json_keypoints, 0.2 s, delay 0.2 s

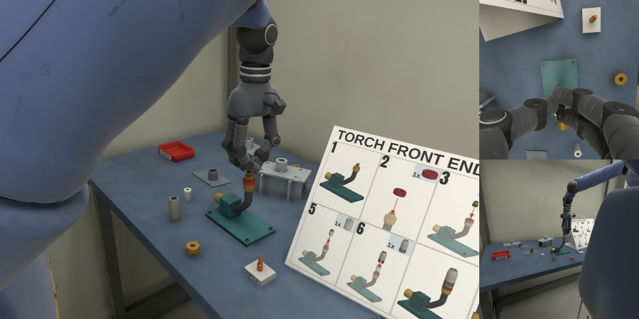R 585 86 177, 0 0 -100, -100 -3 0, 0, tips 0 -12 177, 15 1 175, -15 12 178. Camera 212 -502 495, 46 79 -41, 87 -49 2
{"arm": {"points": [585.0, 86.6, 296.6, 595.2, 86.7, 176.6, 575.2, 86.1, 176.6], "thumb": [0.0, -12.0, 176.5], "index": [15.2, 1.5, 174.9], "middle": [-15.2, 12.2, 178.3]}}

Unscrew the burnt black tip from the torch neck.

{"arm": {"points": [588.7, 89.4, 296.6, 595.1, 96.0, 176.6, 581.6, 81.2, 176.7], "thumb": [0.0, -2.5, 172.9], "index": [15.2, 1.7, 174.8], "middle": [-15.2, 2.2, 174.2]}}
